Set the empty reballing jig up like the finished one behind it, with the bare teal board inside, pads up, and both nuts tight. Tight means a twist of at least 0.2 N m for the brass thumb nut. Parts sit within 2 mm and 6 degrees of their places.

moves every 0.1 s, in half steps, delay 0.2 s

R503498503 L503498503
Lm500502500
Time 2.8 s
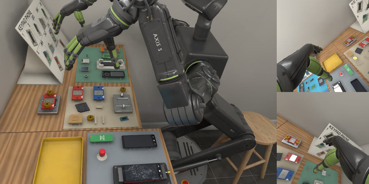C536 R446603476500600500400500494096t515488623i521606624m504606625r487607622l472604602e500586542 L482583388500600500600500506096t515512623i521394624m504394625r487393622l472396602e543597370

Li498500500m500519499r500511501l500502501
Li496500500m500544485r500542494l502524507
Li495500500m501556462r502564467l506554496
Lm502542456r503552448l507562468
Li498500500m502519468r502523454l504539454
Lr501504475l502512462
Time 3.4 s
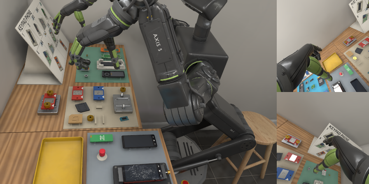C536 R446604476500600500400500494096t515488623i521606624m504606625r487607622l472604602e500586542 L482584389500600500600500506076t515512623i517395624m505447600r488449604l476436606e543597370

Lm501501493
Lt500499500m500500495r500500498
L500502506500504500500r500500498l500500498
L497512514500508500500t500498501i500502501e512504492
L494526525500514500500e522506488
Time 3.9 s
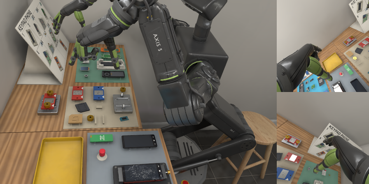C536 R446604476500600500400500494096t515488623i521606624m504606625r487607622l472604602e500586542 L482584389500600500600500505071t515511623i516395624m506456575r490460567l479461561e543597370

L490538537500522500500t500497501i500501500
L486548543500528500500t500494502i500504501e510522490
R501496501 L484552548500530500500t500497501i499503501
L484554548501530501500t500495501i500507502
L483556546501530501500t500491501i500511502m500500498r500499498l501500498
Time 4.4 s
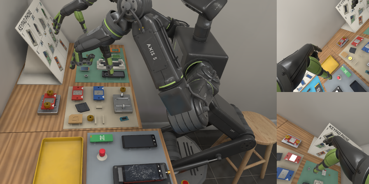C536 R446604476500600500400500494096t515488623i521606624m504606625r487607622l472604602e500586542 L479594397501600500599499486065t515507625i516398625m506456574r490460566l478461560e546600368

L485556545500530500500t500495501i500506501m500500499r500499500l501500499
L486554546500530500500t500480502i500521502m500500498r500500498l501500498
L484556548501532501500t500502499i500498499m500500501r500500501l500500501
L485556545501532501500t500488500i500511500m500500499r500500499l500500499
L483558546500530500500t500509497i500490497m500500502r500500502l500500501
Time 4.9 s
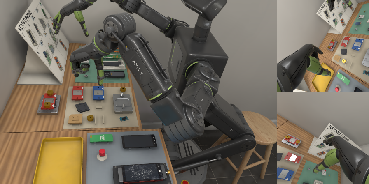C536 R446603476500600500400500494096t515488623i521606624m504606625r487607622l472604602e500586542 L474610409500600500591499458043t515493627i515415628m506456573r490460565l479461558e544607367

L483558549500530500500t500504498i500495498r500500501
L484556548501530501500
L483554546501532501500t500490500i500511500m500500499r500500499l500500499e484516507
L483554546500532500500t500498499i500503497m500501500r500500501l500500501
L483556546500530500500t500496498i500503499m500501500r500500501
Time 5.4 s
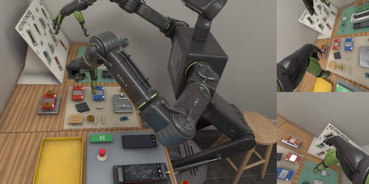C536 R446603476500600500400500494096t515488623i521606624m504606625r487607622l472604602e500586542 L469626422500600500575500433051t515498624i515408625m506456574r490460566l479461559e540614368

L485556545500528500500t501490499i501508500m500500499r500500499l500500499
L486550541500526500500t500501498i500499496m500499500r499500500l501500500
L489540535500522500500t500498496i500501496r500500499
L492528527500516503500t500494500i500506499m500500499r500500499l500500499
L497514517500510503500t499504499i499498497m500500501r500500501l500500501
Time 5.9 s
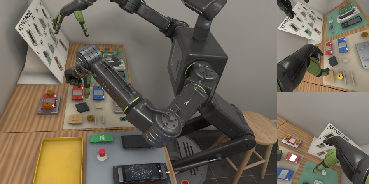C536 R446603476500600500400500494096t515488623i521606624m504606625r487607622l472604602e500586542 L464642433501600500554499416037t516489623i516418623m506456574r490460566l479461559e533619372

L501504507500504500500t500500498i500500499r500500501l500500501
Lt500488496i501510497m500500499r500500499l500500499
Lt500502496i500497498m500500501r500499500l501500500
Lt500495499i500505499m500500499r500500499l500500499
Lt501490498i501510497m500500497r500500497l500499498
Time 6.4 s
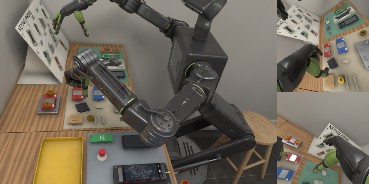C536 R446603476500600500400500494096t515488623i521606624m504606625r487607622l472604602e500586542 L463645436500600500548500412028t515482620i516424620m506456574r490460565l479461559e530621373

Lt499506499i500494500m500500501r500500501l500500501
L503494503m500500501
Lr500500502l500500501
Ll501500500
hold
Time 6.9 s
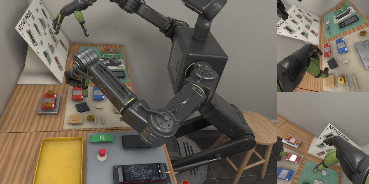C536 R446603476500600500400500494096t515488623i521606624m504606625r487607622l472604602e500586542 L463644436500600500548500413037t515489618i515417619m506456574r490460566l479461560e530621373

hold
L503506503t500500499i500500499
L503516503t501499499i500501500
L500528503t501496500i500504500m500500499r500500499
L500536503t500499499i499501500m500500501r499500500
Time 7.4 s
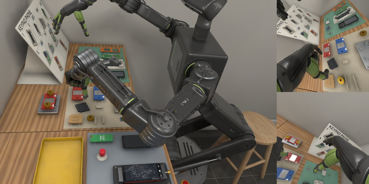C536 R446603476500600500400500494096t515488623i521606624m504606625r487607622l472604602e500586542 L463646436500600500548500412041t515492617i515415618m506456574r490460566l479461559e530621373

L503542503t500496500i500504499m500500499r500500499
L503542503t500501497i500500496m500500501r500500501
L503542503t500497500i500503500m500500499r501500500
L503542503t501491499i501509499m500500497r500500497l500500498
L501532501t500499500i500500499m500500501r499500500l499500500
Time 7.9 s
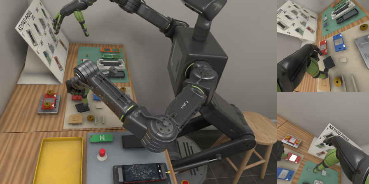C536 R446603476500600500400500494096t515488623i521606624m504606625r487607622l472604602e500586542 L463655437500600500548500412036t515488616i515419617m506456574r490460566l479461559e532626373

L500520503t500496499i500504498m500500499r500500499l500500499
L500510503t500493498i501507497m500500497r500499498l500499498
Lt500505498i500496499m500500501r500500501l501500501
hold
Lr500500502l500500502
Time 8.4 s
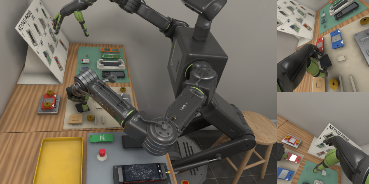C536 R446603476500600500400500494096t515488623i521606624m504606625r487607622l472604602e500586542 L463663437500600500548500412024t515481615i516427614m506456571r490459563l479460557e533629372

L501496501t500505502i500495502r500500501l500500501
L500496500500502500500t500502502i500497502e500492500
L497496497
L496500498
L501504501
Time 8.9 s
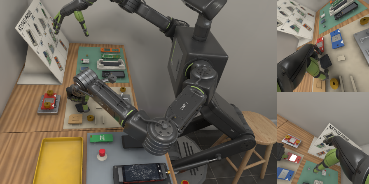C536 R446603476500600500400500494096t515488623i521606624m504606625r487607622l472604602e500586542 L463663436500600500548500412040t515491615i515416616m506457574r490460566l479461560e533628372

L501504501
L503504500
L501504501
L503502503
hold
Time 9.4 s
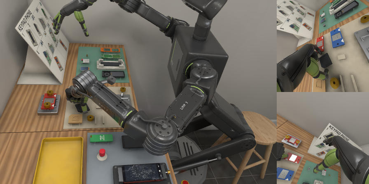C536 R446603476500600500400500494096t515488623i521606624m504606625r487607622l472604602e500585542 L462664436500600500548500412039t515490616i515416616m506457574r490460566l479461560e533628372

hold
Li500499500
hold
Lt500497496i500504493
L501500501t500495493
Lt500495493i501504493
Lt501496495i501504497
Lt501497497i501505499
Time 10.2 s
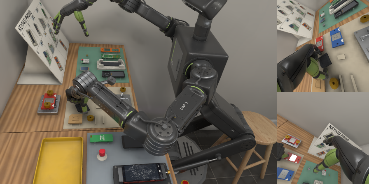C536 R446603476500600500400500494096t515488623i521606624m504606625r487607622l472604602e500585542 L463665436500600500548500412034t515487612i515420611m506457574r490460566l479461560e533629372

Lt501496498
Lt501495499i501505500
Lt500495500i500505500
Lt500496500i500505500
Li500505500
Li501505500
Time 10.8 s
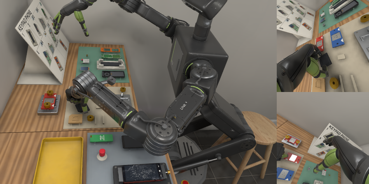C536 R446603476500600500400500494096t515488623i521606624m504606625r487607622l472604602e500585542 L463665436500600500548500412022t517480606i517428608m506457574r490460566l479461560e533629372

Lt501499500i501505500
Lt501497500i501505500
Lt501496500i501505500
Lt500495500i500505500
Lt500496500i500505500
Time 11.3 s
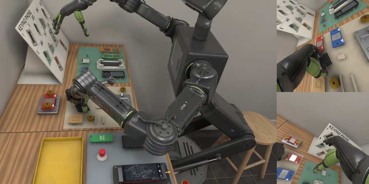C536 R446603476500600500400500494096t515488623i521606624m504606625r487607622l472604602e500585542 L463665436500600500548500412015t517476607i518435608m506457574r490460566l479461560e533629372

Lt500496500i500505500
Lt500501500i501505500
Lt500503500i501506500
Li501506500
Lt500499499i500501499
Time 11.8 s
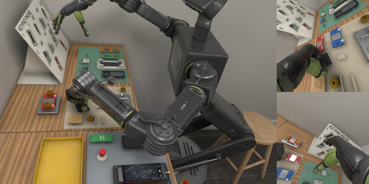C536 R446603476500600500400500494096t515488623i521606624m504606625r487607622l472604602e500585542 L463665436500600500548500412006t517470607i518443608m506457574r490460566l479461560e533629372

Lt500495499i500502498m500500499r500500499l500500499
Lt500496500i500502500m500499500r500499500l501500500
Lt500496500m500500501r500499500
Lt500496500m500500501r500500501
Lt500495500
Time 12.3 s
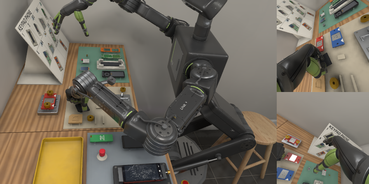C536 R446603476500600500400500494096t515488623i521606624m504606625r487607622l472604602e500585542 L463665436500600500548500412002t517469606i519448607m506456574r490460566l479461559e533629372

Lt500495500
Lt500495500
Lt500496500
Lt500496500
Lt500495500
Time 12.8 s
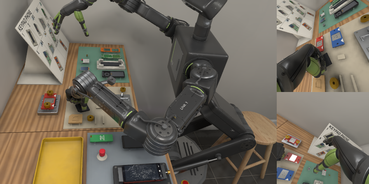C536 R446603476500600500400500494096t515488623i521606624m504606625r487607622l472604602e500585542 L463665436500600500548500412000t517463606i519449608m506457575r490460567l479461560e533629372

hold
L503494503t501500500i499497499
L504492504t500502499i499497499
Lt499516499i498484499
L501496501t499521500i498479499
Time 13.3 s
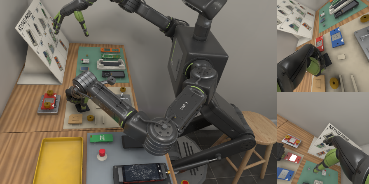C536 R446603476500600500400500494096t515488623i521606624m504606625r487607622l472604602e500585542 L463665436500600500548500412000t517459607i519447609m506456575r490460567l479461560e533629372

Lt499516500
Lt500510501
Lt500504500
Lt500506501i499495502
Lt498508507i499492508
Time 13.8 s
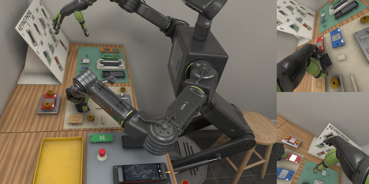C536 R446603476500600500400500494096t515488623i521606624m504606625r487607622l472604602e500585542 L463664436500600500548500412023t516479607i517425607m506456575r490460567l479461560e533628372

Li498492508
Lt499505505
Lt500503502
hold
hold
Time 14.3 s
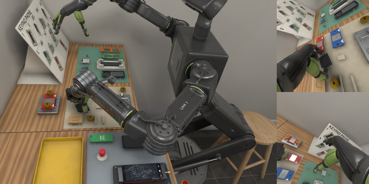C536 R446603476500600500400500494096t515488623i521606624m504606625r487607622l472604602e500585542 L463664436500600500548500412039t515490614i515416616m506456575r490460567l479461560e533628372

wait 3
L501494501
L501488501
L501482501
L501476501
L501474501
L501476501
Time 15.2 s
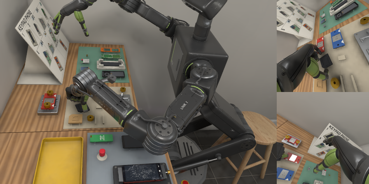C536 R446603476500600500400500494096t515488623i521606624m504606625r487607622l472604602e500585542 L463663436500600500548500412039t515490615i515416616m506456575r490460567l479461560e532628372

L501482501
L500488500
L500492500
hold
hold
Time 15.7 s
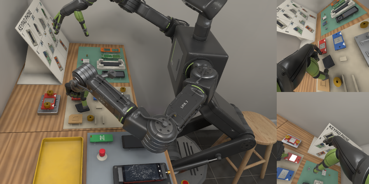C536 R446603476500600500400500494096t515488623i521606624m504606625r487607622l472604602e500585542 L463658436500600500548500412039t515490615i515416616m506456575r490460567l479461560e532626373

hold
Lt500500501i500499501
Lt501504505i500494506
Lt501512508i500486508
Lt500518507i501485507
Lt498516504i501489503
Lt501509501i501492500
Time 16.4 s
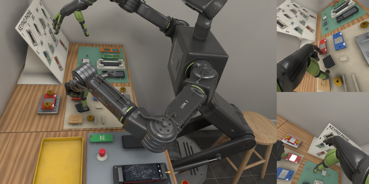C536 R446603476500600500400500494096t515488623i521606624m504606625r487607622l472604602e500585542 L462657436500600500548500412053t516498621i514405623m506456575r490460567l479461560e532626373

Lt500505499
hold
Lt499502500
Lt499489502i499512502
Li500512502
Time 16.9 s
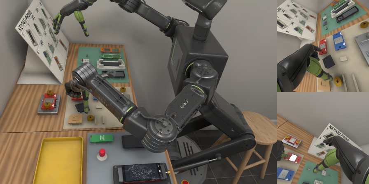C536 R446603476500600500400500494096t515488623i521606624m504606625r487607622l472604602e500585542 L462657436500600500548500412072t516512623i515394624m506456575r490460567l479461560e532626373

Lt500491501i500509501
Lt500496500i500504500
Lt500497500i500504500
Lt500499500i500501500
Lt500495500i500505500m500500499r500500499l500500499
Lt500497500i500501500l499500500
Lt500496500i500504500l500500499
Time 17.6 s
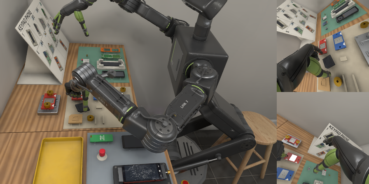C536 R446603476500600500400500494096t515488623i521606624m504606625r487607622l472604602e500585542 L462657436500600500548500412050t515498625i515410626m506456574r490460566l479461559e532626373

Lt500500499i500499500l500500501
L501500501t500496500i500504500
L501506501t500495500i500504500
L501512501t500494500
L501512501i500504500
L501508501t499500500i500501500l500500499
Lt500496500i500505500
Lt500500501i500500499
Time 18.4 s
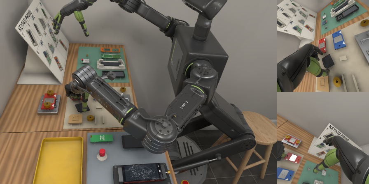C536 R446603476500600500400500494096t515488623i521606624m504606625r487607622l472604602e500585542 L462660436500600500548500412040t515491624i515416626m506456574r490460566l479461560e532627373

L503498503t500495500i500504500
Lt500499500i500499500
L504500502
L504506502t500501500i500499500
L504508502
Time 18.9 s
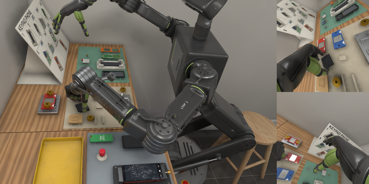C536 R446603476500600500400500494096t515488623i521606624m504606625r487607622l472604602e500585542 L462661436500600500548500412035t515487625i515419625m506456574r490460566l478461559e532627372

L503506503
L501504504
L501504504
hold
hold
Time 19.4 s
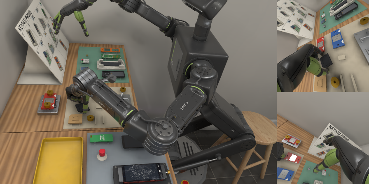C536 R446603476500600500400500494096t515488623i521606624m504606625r487607622l472604602e500585542 L463663436500600500548500412036t515488625i515418625m506456574r490460566l478461559e533628372

hold
L501500501
L503502500
hold
hold
hold
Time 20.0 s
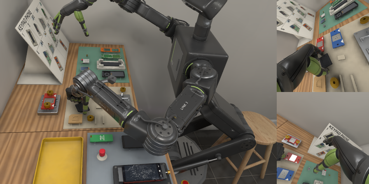C536 R446603476500600500400500494096t515488623i521606624m504606625r487607622l472604602e500585542 L463664436500600500548500412036t515488625i515418625m506456574r490460566l478461559e533629372

Lt500495500i500505500
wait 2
Lt500496500i500505500
Lt500496500i500505500
Li500505500
Lt500499500i500502500
L501498501t501494499i501507499m500500499r500500499
L501494501t501493499m500500497r500500497l501499498
